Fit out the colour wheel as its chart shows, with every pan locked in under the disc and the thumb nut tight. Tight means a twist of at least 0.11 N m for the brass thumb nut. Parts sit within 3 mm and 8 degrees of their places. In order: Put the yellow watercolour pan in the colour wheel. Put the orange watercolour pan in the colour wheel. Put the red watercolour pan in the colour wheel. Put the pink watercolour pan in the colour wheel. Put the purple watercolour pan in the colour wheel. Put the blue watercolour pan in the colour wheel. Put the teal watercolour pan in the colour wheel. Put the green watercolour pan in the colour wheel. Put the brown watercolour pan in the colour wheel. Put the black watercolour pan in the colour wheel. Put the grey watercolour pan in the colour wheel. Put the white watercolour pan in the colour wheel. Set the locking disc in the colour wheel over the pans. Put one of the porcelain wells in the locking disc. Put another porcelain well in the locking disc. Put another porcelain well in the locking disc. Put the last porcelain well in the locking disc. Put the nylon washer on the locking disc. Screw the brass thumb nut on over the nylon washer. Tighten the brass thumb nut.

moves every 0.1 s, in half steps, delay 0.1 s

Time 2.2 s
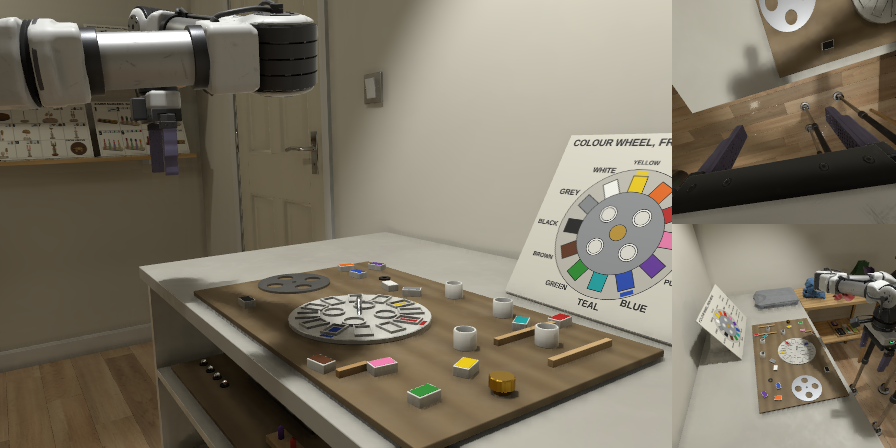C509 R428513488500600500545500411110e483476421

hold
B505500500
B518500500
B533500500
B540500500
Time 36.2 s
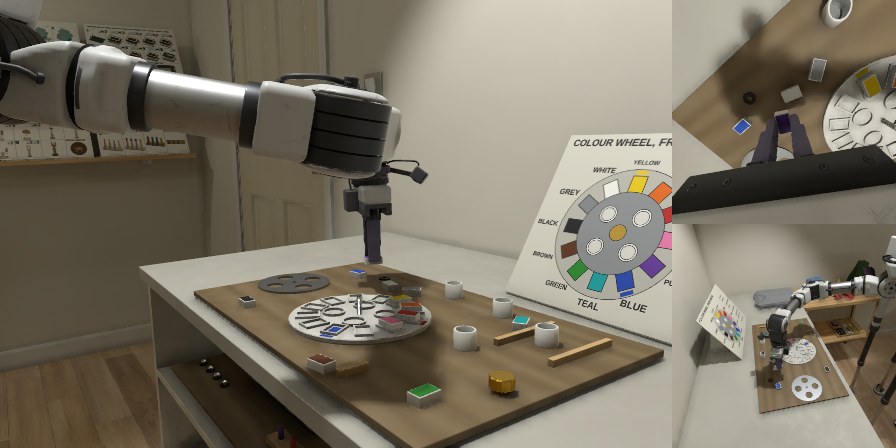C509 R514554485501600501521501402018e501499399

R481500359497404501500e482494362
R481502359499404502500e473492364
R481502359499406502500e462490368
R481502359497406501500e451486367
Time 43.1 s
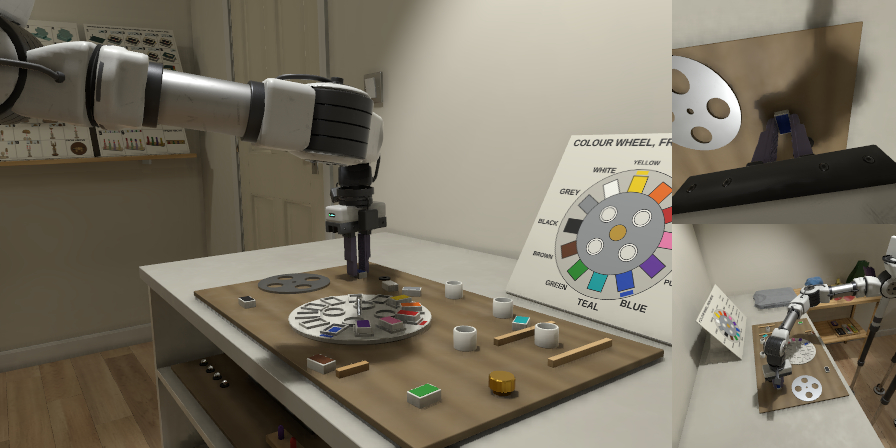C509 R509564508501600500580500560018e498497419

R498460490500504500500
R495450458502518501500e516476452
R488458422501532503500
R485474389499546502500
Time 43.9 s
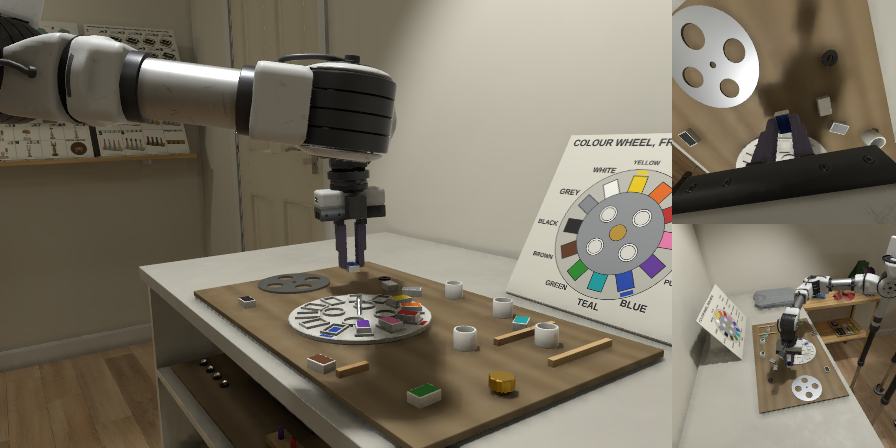C509 R505555479501600501598499521019e502495392

R479502365499556502500e470512369
R480502367499556502500e460512371
R480502367499556502500e450510371
R479504369499556502500e440508377
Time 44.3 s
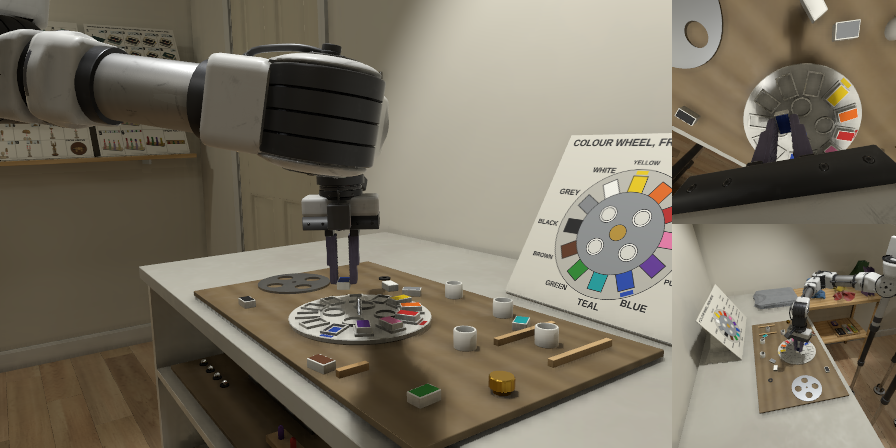C509 R501555452501600501599499483018e497496365

R480510376499552502500e433510387
R487522410499538502500e445514419
R492530446499524502500
R495524478
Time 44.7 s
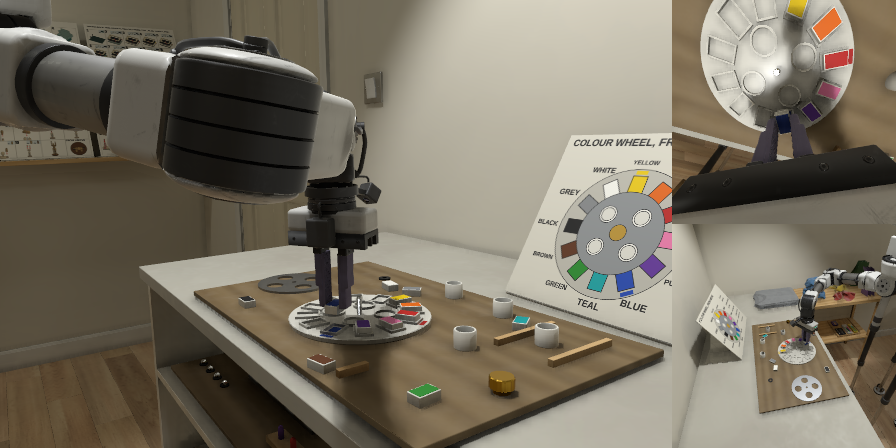C509 R498557431500600501589500454018e485499343

hold
hold
hold
R500504500
R500508500
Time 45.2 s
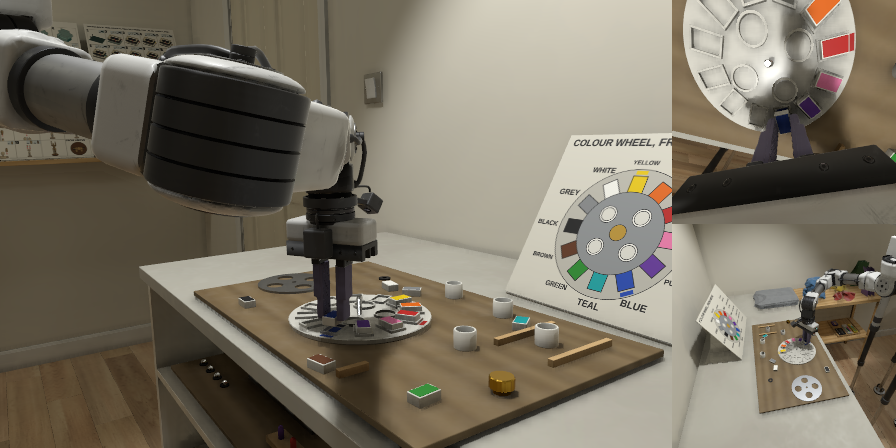C509 R497560430500600500587500451018e483500341

R500514500
R500516500
hold
R500504500
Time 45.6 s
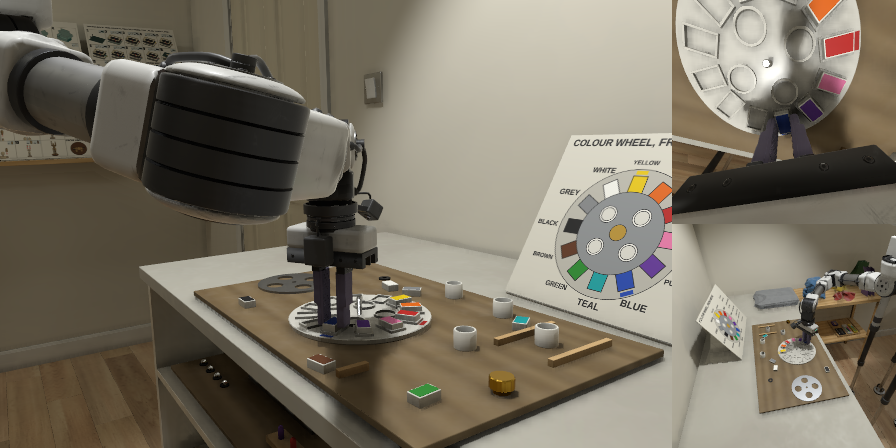C509 R497562430500600500587500451018e482501341

hold
hold
R500500500500502500515
R500500500500502500506
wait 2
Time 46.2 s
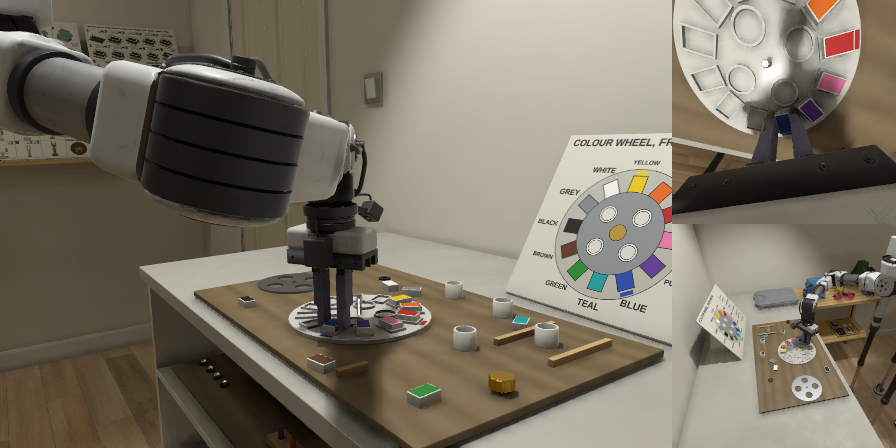C509 R497562430500600500587500450025e482502341

hold
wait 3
R500478500
R504460500500496500500
R530458501498478499500
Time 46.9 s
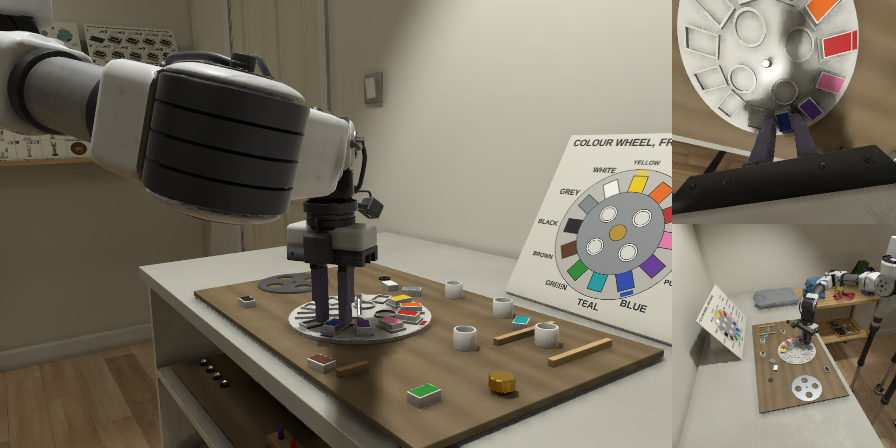C509 R498560430500600500587500451024e482501341

R563472503498454499512
R595486504500430500500
R615494505500414500500e526470530
R625498505500408500500e531470538
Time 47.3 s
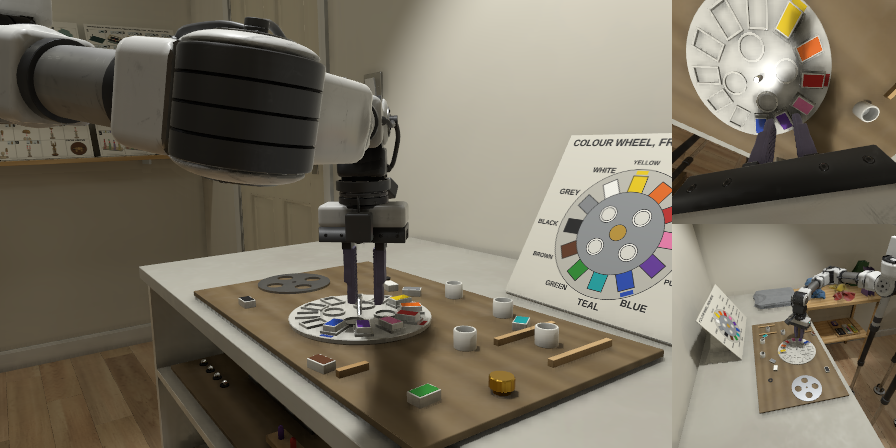C509 R511555430500600500599500484024e485496343

R629500507500406500500e534472546
R629502507501404498500
R629500507501404498500
R625502505501406498500
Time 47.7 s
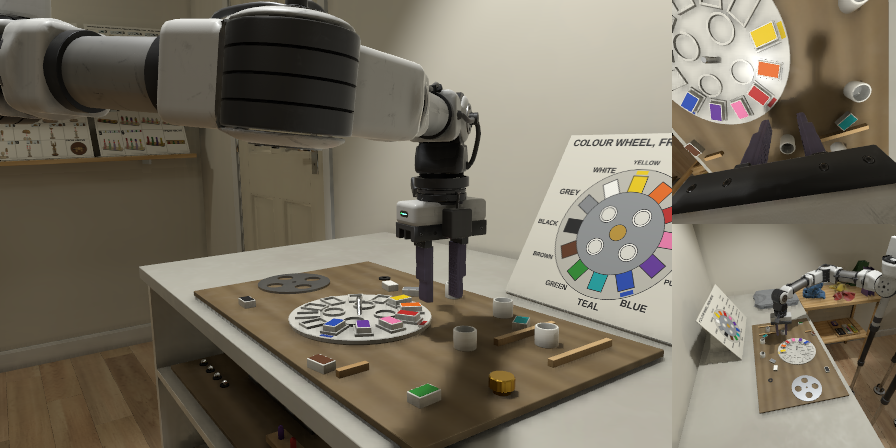C509 R537555431499600500588501547036e492491352

R619506504501412498500e531492567
R589516504501434498500
R556524502499460497500
R524522500499482497500
